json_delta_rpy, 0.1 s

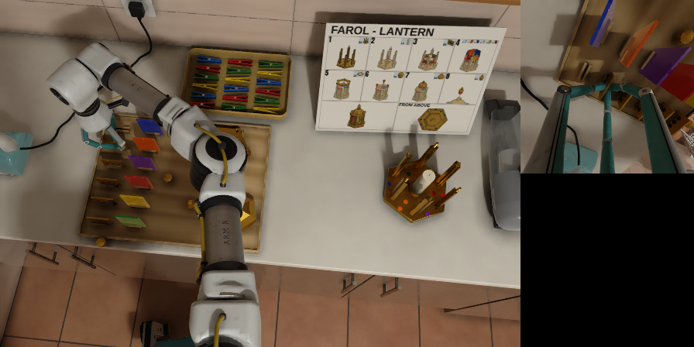R 628 35 943, 0 0 -100, -97 26 0, 3, tips 0 -9 200, 4 4 200, -7 5 199. Base. Camera 63 -264 2041, 36 -6 -93, -16 -99 0

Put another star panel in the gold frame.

{"arm": {"grip": 0.05}}
